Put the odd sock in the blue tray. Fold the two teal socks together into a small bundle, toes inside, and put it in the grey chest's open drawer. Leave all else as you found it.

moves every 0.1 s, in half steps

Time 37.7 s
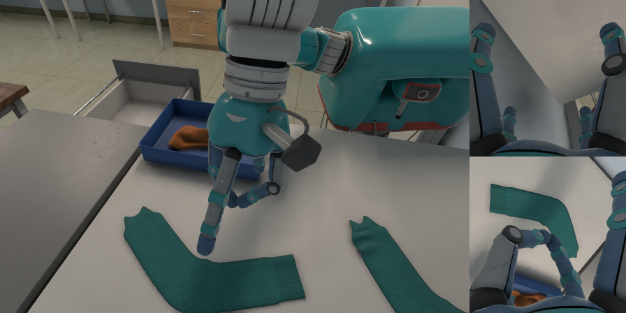C545 R500565299487595472408499539000t500493619i585500617m500505624r415500617e509548377 L651572319500600500400500496126t500573623i573500623m500427623r427500623e702540364

R395534500500506504500t500495502
R401548506501510502500m500500501
R410556510502514499500t500499501m500499500
R419562515504516498500m500498499
R425566521506518494500t500504497i499500501m500485491r501500501
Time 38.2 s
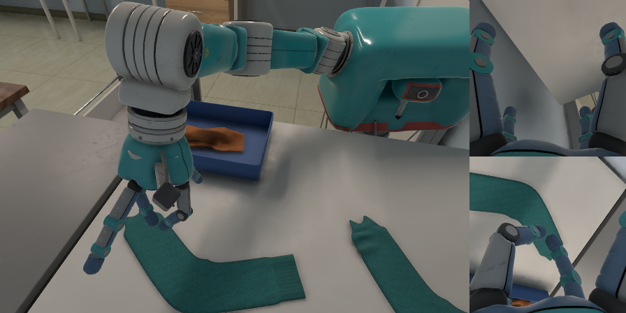C545 R475578301485596476412498547004t500488622i596500608m500505624r404500609e508553376 L651572319500600500400500496126t500573623i573500623m500427623r427500623e703540364

R430568527506518494500t500517488i496500503m500470474r505500504
R439570534508518493500t500525479i495500504m500463458
R444570540507518492500t500521483i495500504m500469466r505500504
R456568545509516491500t500515489i495500504m500476477r505500504
R462566548509516491500t500508494i495500504m500484486r505500504
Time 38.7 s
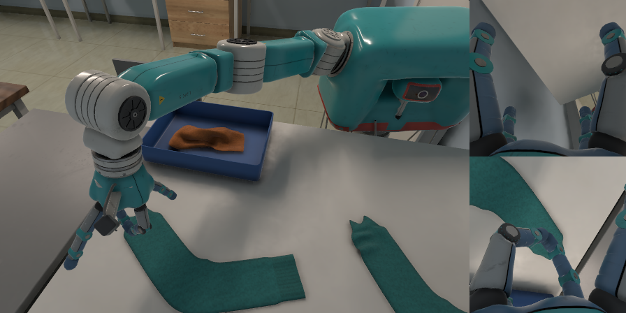C545 R459598310489598485421500561000t500491619i590500613m500498620r410500613e504561377 L651572318500600500400500496126t500573623i573500623m500427623r427500623e703540364

R467566552510516490500t500501498i494500504m500493494r506500504
R473566556510516490500t500495502i494500504m500503501r506500504
R478564555512516489500t500495502i494500503m500504502r506500504
R476562556512516489500i494500503r504500502
R480554547509514491500t500507496i499500500m500490493r500500499
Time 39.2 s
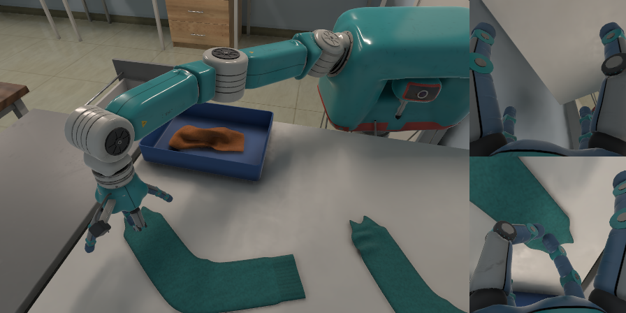C545 R452616324497600497431500572002t500485621i582500618m500501621r418500619e497570384 L651572319500600500400500496126t500573623i573500623m500427623r427500623e702540364

R484542538508510493500t500520487i502500499m500474476r498500499
R493524524t500527479i500500501m500467461r501500500
R499508510502502499500t500521484i496500502m500473470r506500503
R499498503t500515489i494500503m500480480r506500503
Rt500509494i494500503m500488490r506500503
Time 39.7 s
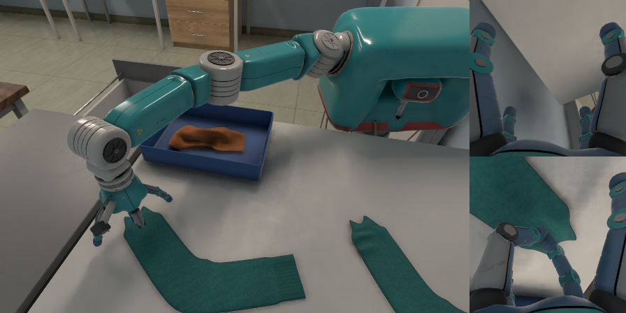C545 R450623330500600500434500575000t500489619i579500620m500496617r421500620e494573387 L651572319500600500400500496126t500573623i573500623m500427623r427500623e702540364

Rt500502498i494500503m500497497r506500503
Rt500495502i494500503m500506503r506500503
Rt500495502i498500501m500506503r501500500
Ri505500498r495500497
Rt500508496i510500495m500489493r490500495
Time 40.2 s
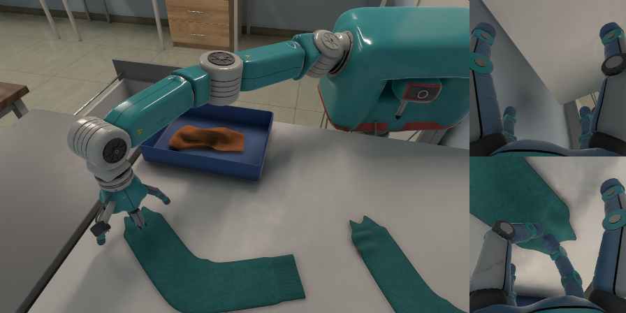C545 R450623330500600500434500575004t500484621i574500623m500502620r426500622e494573387 L651572319500600500400500496126t500573623i573500623m500427623r427500623e702540364

Rt500521486m500473475
Rt500527479i503500498m500467462r497500499
Rt500520485i495500502m500475473r506500503
Rt500514490i494500503m500483483r506500503
Rt500508495i494500503m500491492r506500503
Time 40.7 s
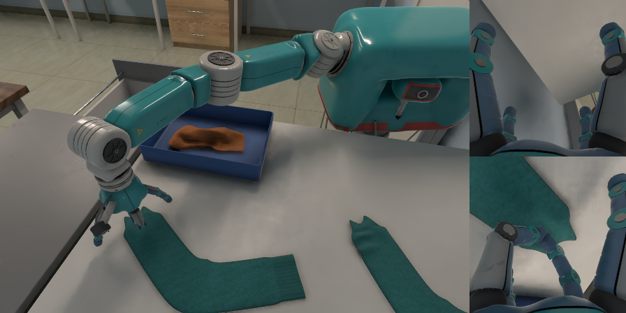C545 R450623330500600500434500575000t500489619i578500621m500496616r423500621e494573387 L651572319500600500400500496126t500573623i573500623m500427623r427500623e702540364

Rt500501499i494500503m500499499r506500503
Rt500495502i494500503m500508504r506500503
Rt500495502i500500499r500500499
Ri507500497r493500497
Rt500508496i511500495m500490493r489500494
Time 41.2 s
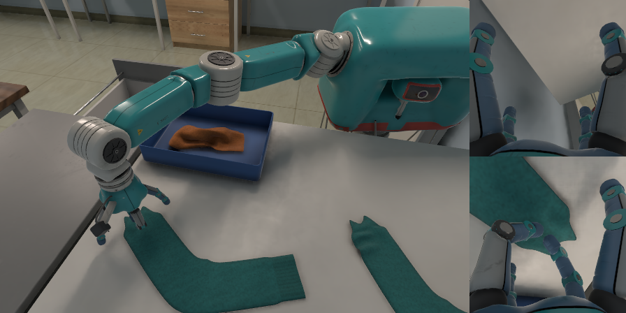C545 R450623330500600500434500575006t500484621i574500622m500503620r426500622e494573387 L651572319500600500400500496126t500573623i573500623m500427623r427500623e702540364

Rt500521486m500473476
Rt500527479i502500499m500467463r498500499
Rt500520485i496500502m500476475r506500503
Rt500514491i494500503m500483485r506500503
Rt500508495i494500503m500491493r506500503
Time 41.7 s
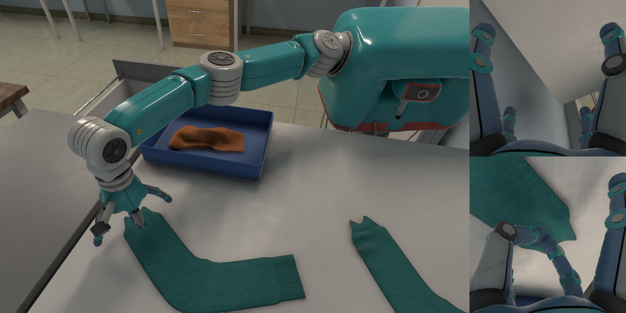C545 R450623330500600500434500575000t500489619i579500621m500496616r423500621e494573387 L651572319500600500400500496126t500573623i573500623m500427623r427500623e702540364

Rt500501499i494500503m500499499r506500503
Rt500495502i494500502m500508505r506500502
Rt500495502i500500499r499500500
Ri506500497r493500497
R505492502t500499501i509500496r491500496
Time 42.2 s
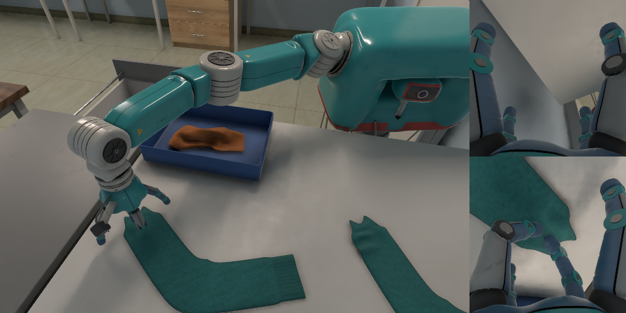C545 R450623330500600500434500575006t500483621i575500622m500502620r425500622e494573387 L651572319500600500400500496126t500573623i573500623m500427623r427500623e702540364

R525476500t500494501i511500494m500511503r490500494
R550458500t500486502i513500492m500525504r486500491
R579446498500504500500t500482501i515500489m500531502r486500491
R603444496501506497500i512500491r490500493
R621452496501508497500t500494500i507500495m500513500r493500495
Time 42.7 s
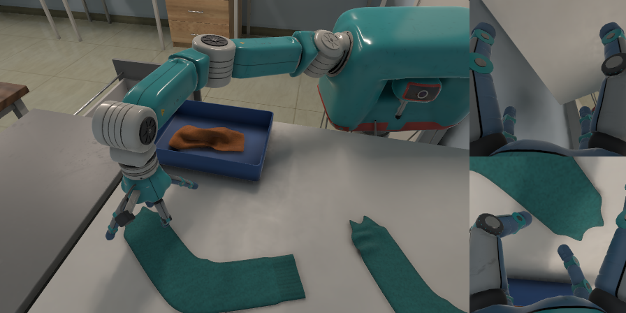C545 R466613329499600500436499577050t500466623i593500611m500530623r407500611e490566396 L651572319500600500400500496126t500573623i573500623m500427623r427500623e702540364

R630464495499512498500m500505500
R634478495502514499500
R636488494502516499500t500501500
R636494494501516497500e510494481
R636494494499516498500
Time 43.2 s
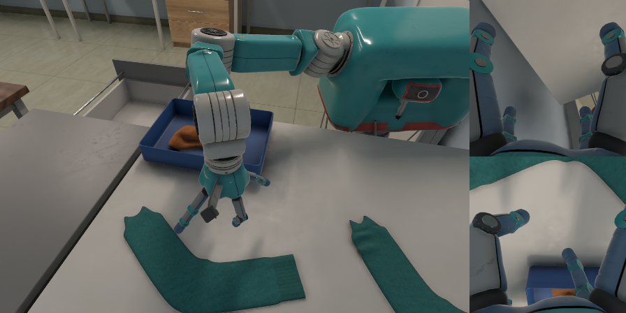C545 R501608326500600500446499584056t500465623i596500609m500535624r404500609e490563397 L651573318500600501400500496126t500573623i573500623m500427623r427500623e702540364

R634492495500516500500t500501500m500499500
R636494494502516499500
R634494495502516499500
R634494495500516500500
R634494495499516498500
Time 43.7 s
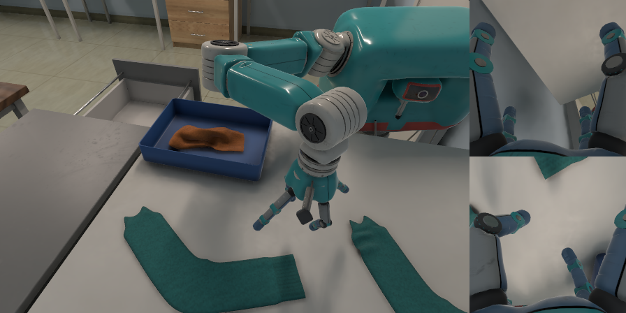C545 R537607324499600500459499591055t500466623i596500609m500534623r404500609e498565383 L651572319500600500400500496126t500573623i573500623m500427623r427500623e702540364

R634496495501516497500e559502433
R634504495502516499500e567502434
R623518497500516500500
R592550498500512500500
R556572499500508500500
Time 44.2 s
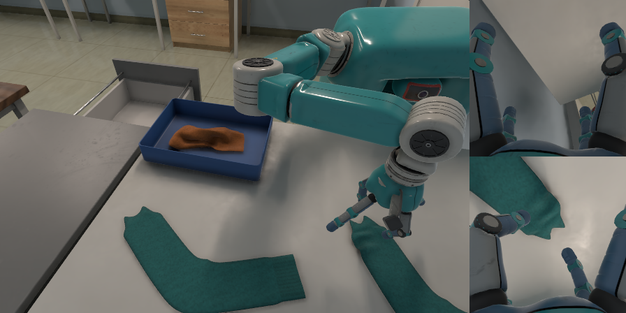C545 R570612322500600501472499596054t500466623i596500609m500534623r404500608e514568367 L651572319500600500400500496126t500573623i573500623m500427623r427500623e702540364

R525570500
R505548502
R499522503
hold
hold
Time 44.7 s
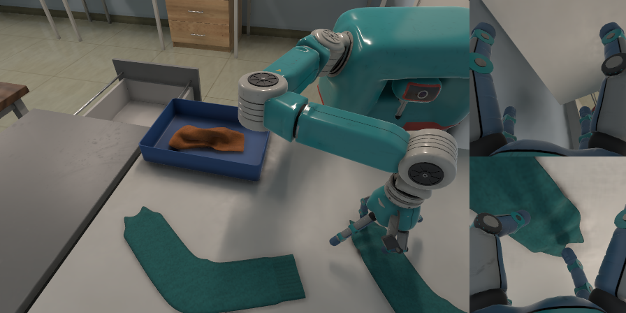C545 R573623322500600501473499596054t500466623i596500609m500534623r404500608e516573365 L651572319500600500400500496126t500573623i573500623m500427623r427500623e702540364

Rt500502500m500498500
R500504504t500505500m500494500
R501514511t500505500
R501520511t500505500m500494500
R501516506t500505500m500494500
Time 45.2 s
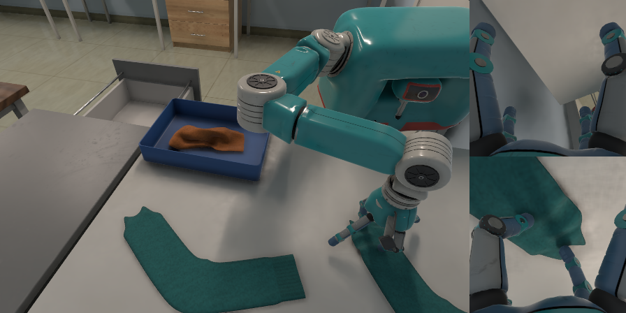C545 R573626323500600501473499596044t500471623i596500609m500528624r404500608e515574365 L651572319500600500400500496126t500573623i573500623m500427623r427500623e702540364

R502508504t500505500m500494500
R499506503t500505500m500494500
Rt500505500m500494500
Rt500505500m500495500
R499504503t500504500m500495500
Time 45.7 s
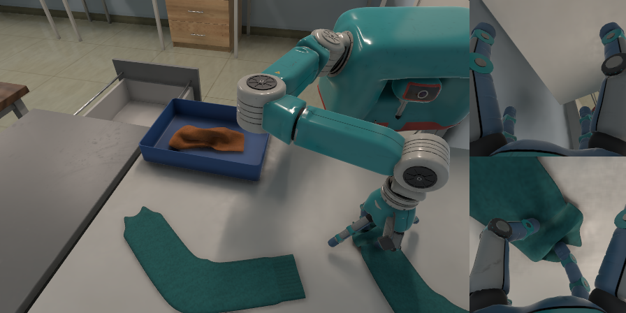C545 R573627323500600500473500596027t500480623i596500609m500520623r404500608e515575365 L651572319500600500400500496126t500573623i573500623m500427623r427500623e702540364

Rt500504500m500495500
Rt500504500m500496500
Rm500496501
Rt500503501m500496501
Rt500503501m500496501
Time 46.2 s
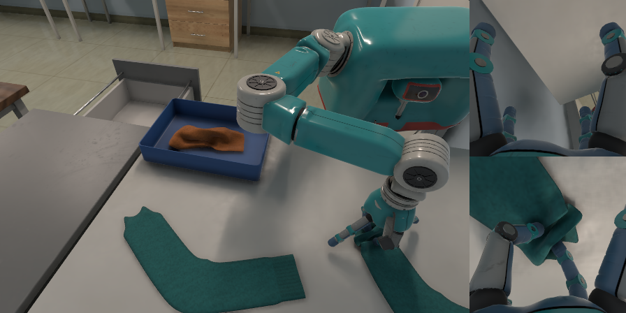C545 R573627323500600500473500596014t500486622i596500609m500513623r404500608e515575365 L651572319500600500400500496126t500573623i573500623m500427623r427500623e702540364

Rt500503501m500495500
Rt500504500m500495500
Rt500504500m500495500
Rt500504500m500495500
Rt500504500m500495501
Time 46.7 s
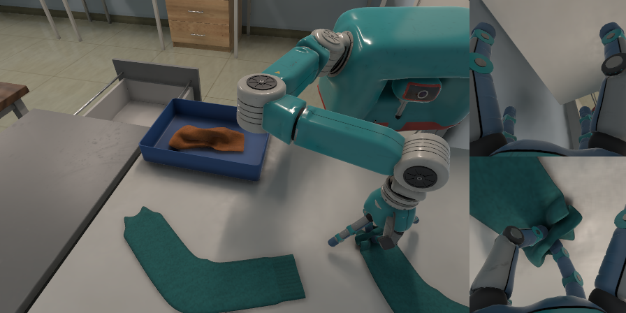C545 R573627323500600500473500596003t500491623i596500609m500507624r404500608e515575365 L651572319500600500400500496126t500573623i573500623m500427623r427500623e702540364

R498504501t500508496m500488493r501500501
R498504501t500521486i497500502m500470476r504500504
Rt500532474i495500505m500460457r505500504
Rt500532472i495500504m500459454r505500504
Ri495500504r505500504
